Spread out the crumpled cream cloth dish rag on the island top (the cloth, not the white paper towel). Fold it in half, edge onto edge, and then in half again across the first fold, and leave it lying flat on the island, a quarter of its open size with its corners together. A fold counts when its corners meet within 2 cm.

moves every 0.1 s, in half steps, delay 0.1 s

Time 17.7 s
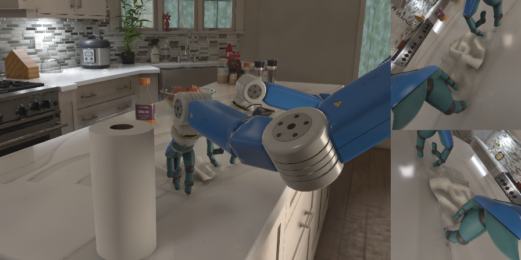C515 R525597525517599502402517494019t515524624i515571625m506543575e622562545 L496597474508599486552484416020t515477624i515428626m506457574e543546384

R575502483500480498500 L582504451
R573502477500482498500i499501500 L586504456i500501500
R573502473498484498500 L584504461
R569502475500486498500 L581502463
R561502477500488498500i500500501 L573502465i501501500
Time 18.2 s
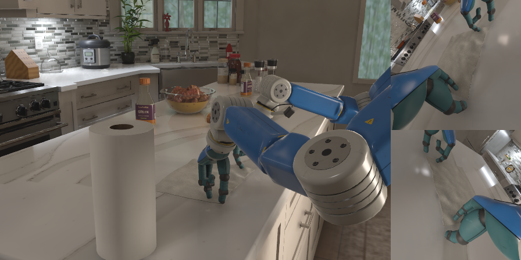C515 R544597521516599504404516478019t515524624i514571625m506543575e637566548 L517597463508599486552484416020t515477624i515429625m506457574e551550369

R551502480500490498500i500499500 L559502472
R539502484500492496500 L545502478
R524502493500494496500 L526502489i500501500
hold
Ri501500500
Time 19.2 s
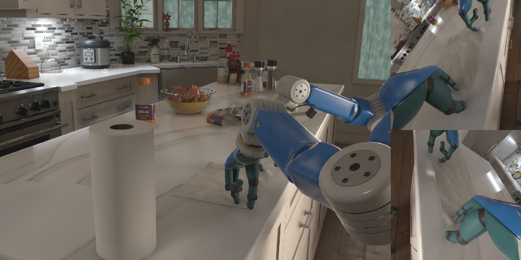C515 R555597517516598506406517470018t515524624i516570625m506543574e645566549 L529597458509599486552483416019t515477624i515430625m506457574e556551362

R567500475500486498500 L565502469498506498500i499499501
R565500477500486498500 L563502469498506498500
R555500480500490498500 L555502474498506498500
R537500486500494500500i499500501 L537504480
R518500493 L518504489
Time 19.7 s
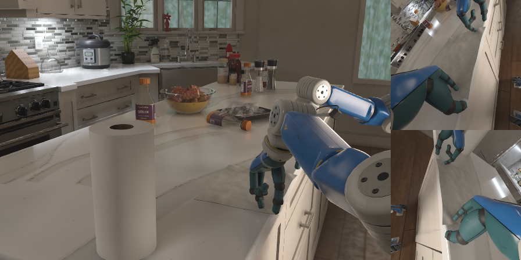C515 R569597511516598507409517461018t515524624i516570625m506543574e656566551 L543597451508599485548483414019t515477624i514429626m506457574e561550354

R506496498498500504500t500498500i499502500 L508498496502498502500t500502500i501498500
R504486500498504512500i500502500 L506488496508496508500e511494482
R508482496497508522500i500503500 L510482496517494513500i501498499
R513484487497512528500i500501500 L518484495523492519500
R519490483495514532500 L524492495525490523500
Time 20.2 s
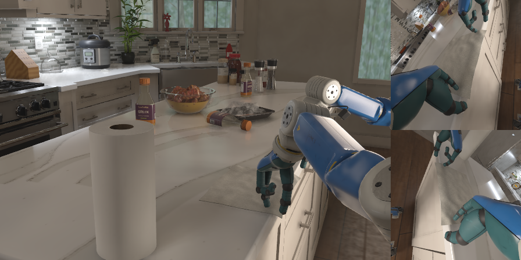C515 R570595510505600505407507464021t515522624i515573626m506543575e665567548 L545595451502600494552494415022t515479624i516428625m506457574e567550349

R517496483495514534500 L524496497525490523500i499500500
R515502483495514536500 L522500499527490523500
R515506483495514536500 L522506499527490523500
R515506483495514534500 L522508499527490523500i500501500
R515508483495516534500 L520508499527490523500
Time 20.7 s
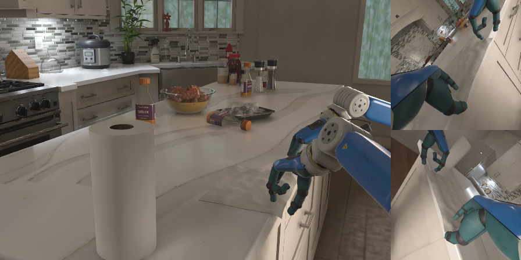C515 R573595506475597502406476476021t515522624i515573626m506543575e687569535 L550595451481597516557524422022t515479624i515427625m506457574e588557341

R513510485495516536500 L518508497527490523500
R512512490495514536500 L514510497527490523500
R510512494497514536500 L510512498527488525500
R508512498495514536500 L508514498527488525500
R506514500495514536500 L506514498527490523500
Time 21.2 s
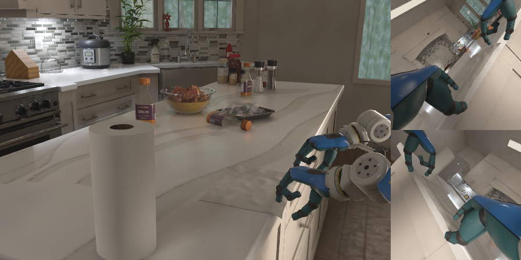C515 R575597503447585503416447490021t515522624i515573626m506543575e704568514 L552598451460584536556553437022t515479624i515428625m506457574e621564344

R506516502495514534500 L504514498527490523500
R502516504495514534500 L502516500525490523500
R500514504495514534500 L500516500525490523500
R496512504497514530500 L496512504523492519500
R488512504497512526500 L490512506519492517500
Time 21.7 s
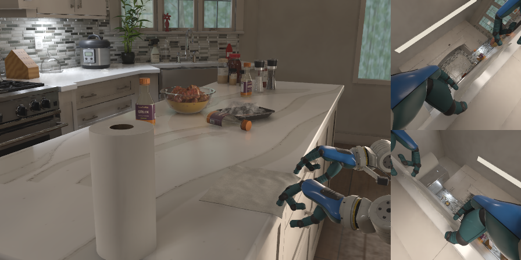C515 R575601504424565508435424502021t515522624i515573626m506543575e705568495 L552601451441565549548576456022t515479624i515428625m506457574e657568374

R476508505497508520500 L481508513517492513500
R464504505499506516500 L471504521512494510500e488518553
R466500505498504510500 L473498521508498506500e477518521
Le486510507
L496498500
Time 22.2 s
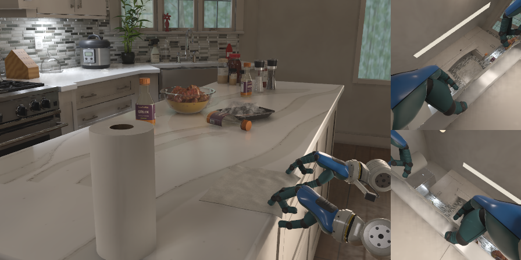C515 R568602505416553512447415507021t515522624i515573626m506543575e698572490 L546602455433553552542585467022t515479624i515428625m506457574e656571387

R502498498
hold
hold
hold
R498498500
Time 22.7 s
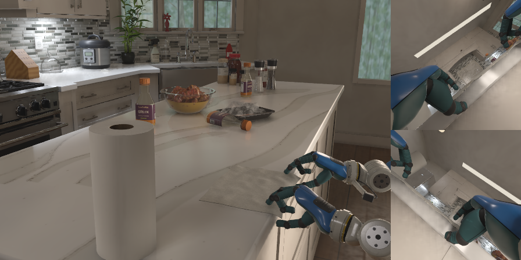C515 R568602505416553512447415507021t515522624i515573626m506543575e698572490 L546602455433553552542585467022t515479624i515428625m506457574e656571387

R496498500 L498500500
hold
hold
hold
R500496500t501503500i501495499m500500499 L500496500t500498500i500502500e500500494
R502494500t501505500i501493499m500500497 L502494498t500495499i500504499m500500497e500498490
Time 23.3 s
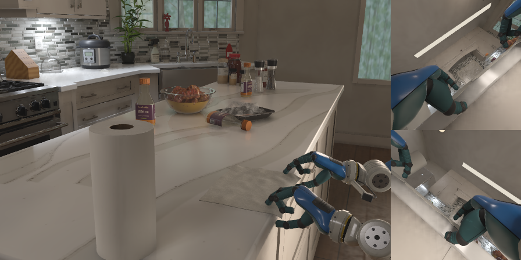C515 R567602505416553512447415507022t515521624i515573626m506543575e698573490 L546603455434553552542585467022t515479624i515428625m506457574e656571387

R504494498 L504492498t500495500i500505500m500499500e502498490
R504492498t500504499m500500497 L504492498t500499500i500501500m500500501e502498494
R504492500t500504499i500497499m500500497 L504492498t500497500i500503500m500500499e502498496
R504492500m500500497 L502492498t500497500i500504500m500500501e504496496
R504494500t499502501i499498501m500500504 L502492498e504498496
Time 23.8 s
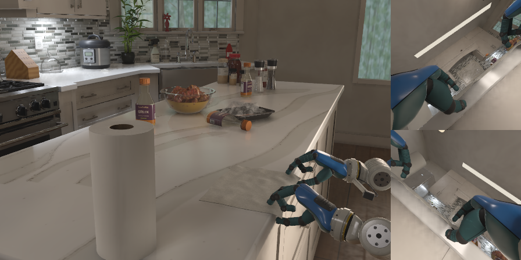C515 R568601505416553512447415507012t516527624i516565624m507543570e699572490 L547601455433553552542585467015t515474624i515432625m506456573e656571385

R502492498t499504501 L504492498t500497500i500504500e504498496
R502492498t499502501 L504494498t500497500i500504500e504498496
R504494500t500504500i500495500 L502494498t500492500i500504500e502496498
R504498500t500505500i501494500 L502496498t500497500i500504500e502498500
R504502500t500505500i501494500 L502500496t500497500i501504500e502498500
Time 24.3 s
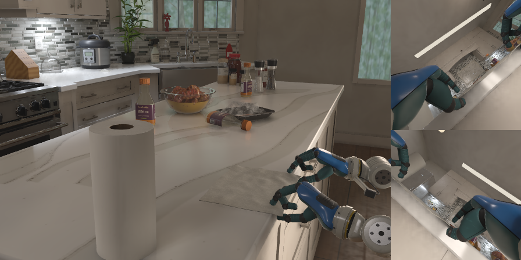C515 R569599505416553512447415507007t515531624i515562626m507543574e700571490 L547600454434553552542585467006t515468624i515438625m506456574e657570384

R504504500t500505500i501494500 L502504496t500497500i501504500e502500502
R504502500t500505500i501494500 L502504498i501504500e502500502
Rt500505500i501494500 Lt500496500i500504500e502500502
Rt500505500i501494499 Lt500496500i500504500
Rt500505500i501493498 Lt500496500i500504500
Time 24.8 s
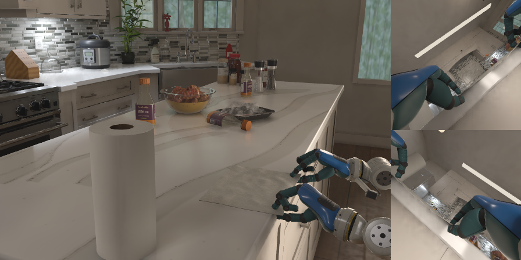C515 R570600505416553512447415507000t515538625i517554626m507543574e700571490 L548601454433553552542585467000t516463624i516443625m506456574e657570384

Rt500507500i501493498 Lt500496500i501505500
Rt500505499i500497499 Lt500496500i501506499
Rt501507498i501493498m500500498 Lt500495500i501507499
R498500500m500500497 L500500500t499494500i500503499
Ri501492498 Lt499493499
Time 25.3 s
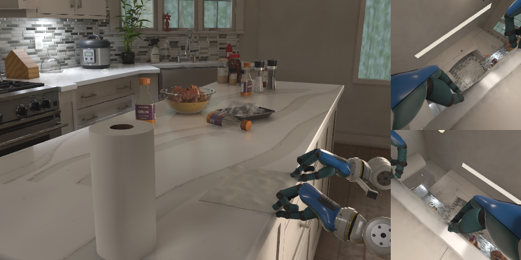C515 R570600505416553512447415507000t515540626i517554626m507544574e700571490 L548600454433553553542585467000t515460625i516445627m506456574e657570384

Rm500500497 Lt500493499
Rt500507498m500500497 Lt500495498i501509498m500500499
Lt501494497i502511497m500500497
Rm500500498 Li502512497
Rt500508497i501493498 Lm500500497
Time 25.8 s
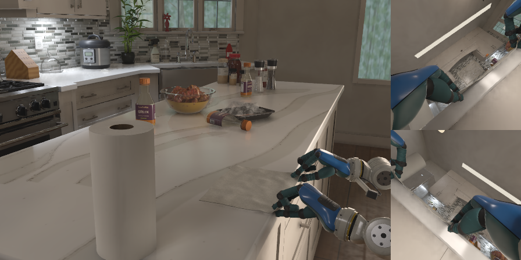C515 R570600505416553512448415507000t515539626i516553626m507544569e700571490 L548601454433553553542585467000t515459625i516444627m506456573e657570384

Rt500509497i501492498m500500499 Lm500500497
Rm500500498 Lm500500497
Rt501509497 Lm500500497
Lm500500497
R498496500500500496500 L498498500498500498500
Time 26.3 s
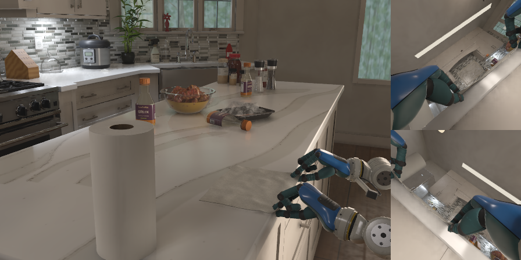C515 R570600505416553512447415507000t515539625i516553626m507544567e700571490 L548600454433553553542585467000t515460625i516446626m506456568e657570384

R494486502496500488500 L496488502494500490500
R490476502491500480500 L490476504491500480500
R486464505487500473500t500508498i501493498 L486466505489500470500
R480458507487500469500m500500501 L482460505487500467500
R474458509487500467500t500510497 L478458507487500467500
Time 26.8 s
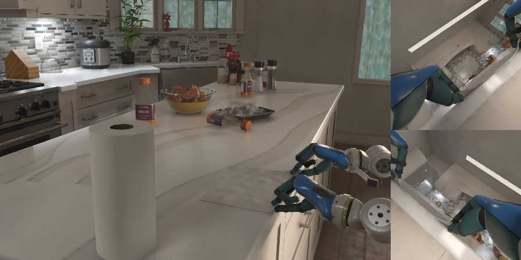C515 R569596506426566508435425513000t515539625i516552626m507544567e700571492 L547596455443566549554575462000t515460625i516446626m506456567e644571365

R472462509485500465500t500508498 L472462509485498465500
R470462511485500465500e444530538 L470466511485498465500
R471464515485500465500e428534553 L471468513485500465500
R469468517485500465500e410534560 L469470515485500465500
R463472518485500465500e397532570 L465472517483500465500i501508498
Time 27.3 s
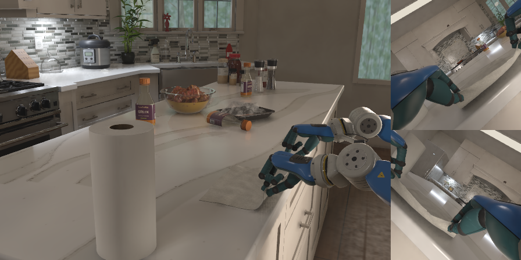C515 R562587508450587497415452521000t515539626i516552626m507544568e684579503 L540588457467586539574549454000t515460625i516446626m506456567e606571353

R459476520487500465500e387522575 L461476518483500465500
R457478520487500465500e378514563 L457476520485502465500
R457482522485500465500e376506547 L455480520485500465500
R457486518485500465500e380496545 L457484518485500465500
R457488518485500465500e386482557 L457488518485500465500t500493498i501507498
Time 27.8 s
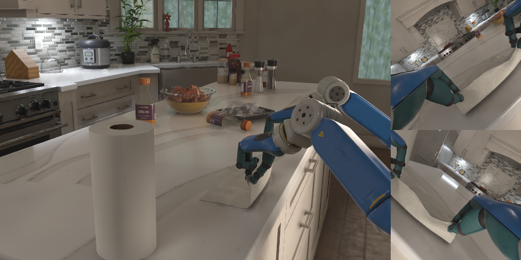C515 R552583513479597485405483525000t515539626i516552626m507544568e654582518 L530583461496597525585517449000t515460625i516447626m506456567e577568363

R459492520487500465500t500509497i501493498e396472558 L459492520485500467500t500492498m500500501
R459498522487500465500t501508497i501494498e404470544 L459498520485500467500
R459502520485500467500 L459502518487500467500
R461506518485500467500 L461506518487500467500i501507498
R463510516487500467500 L463510516485500467500
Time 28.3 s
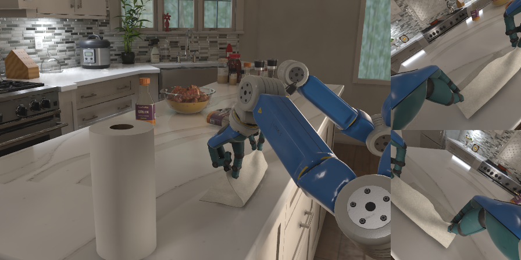C515 R541583517510595472405517525000t515538625i517551625m507544568e629574528 L520583466526596513585484449000t515460625i516446626m506456567e559562377

R465514515487500465500i501495498e427458529 L465514515485500465500
R467518515485502465500t501510498e435454533 L469518515485500465500
R471522515485502467500e439456523 L473522513485500467500
R477526513487500469500 L476524511487500469500
R482526509487500469500t501511497i501494498 L480526507487500469500
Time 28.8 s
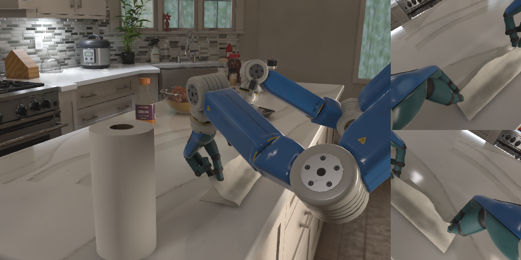C515 R533588520538583460416549521000t515538626i517550625m507544568e612564533 L512588469555583500574451454000t515460625i516446626m506456567e549556392

R486524505487500471500 L486526505487500471500
R490522502489500474500 L492524504489500474500
R494522502491500478500e466466505 L494520504491500478500
R496516502493500484500e472468509 L496516502491500484500
R498510504496500488500e478474507 L498510500494500488500
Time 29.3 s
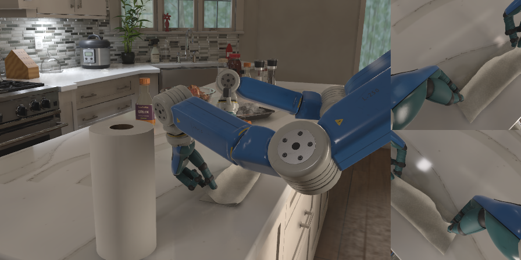C515 R530594521557567452430570515000t515538626i517551625m507544568e601555533 L509594470574567493559430459000t515460625i516446626m506456567e544550403

R500504502e488486502
L502498500
hold
hold
hold
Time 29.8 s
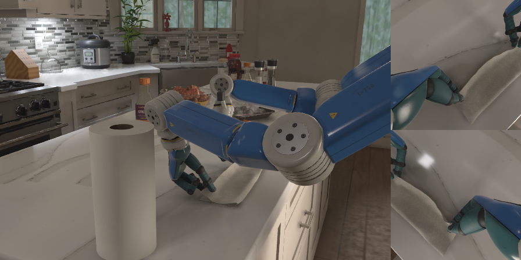C515 R530595522559564451433573514000t515538626i517551625m507544568e600554534 L509595470576564491556427461000t515460625i516446626m506456567e544550405

hold
R504496500
R506496498 L504496498
hold
hold
R502496500
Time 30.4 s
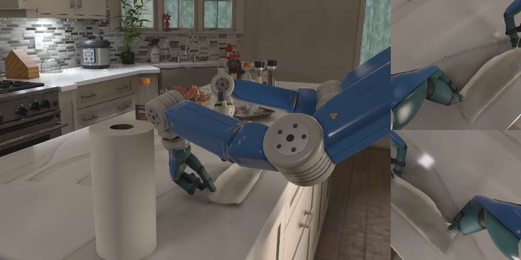C515 R530595522559564451433573514000t515538626i517551625m507544568e601554534 L509595470576564491557427461000t515460625i516446626m506456567e544550405

hold
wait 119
R500498500 L500496500
R498496502t501510498m500500501 L498496502t500493498i501507498m500500501
Rt501504499i500499500m500500502 L500496502t500499499i500501499m500500502
R504494500t501493500i499511501m500500505 L504494500t500509499i499490500m500500505
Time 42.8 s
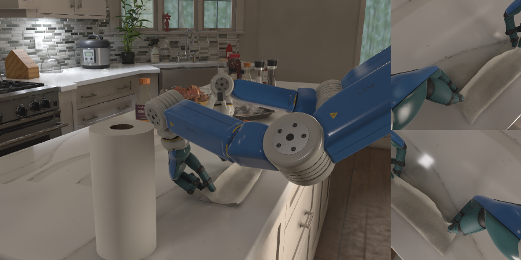C515 R530595522559564451433573514000t515539626i517551626m507544568e600553534 L509595470576564491557427461000t515460625i516446626m506456568e544549405

R508492498t500485499i498520501m500500506 L506492496t500516499i498482500m500500506
R508490498t501484498i498522500 L506490496t500516500i499484499
R502488500t500489499 L502490498t500510500
R496488504i500504498 L494488500500500502500i500497499
R486484509504500508500t500499500 L484482505502500508500
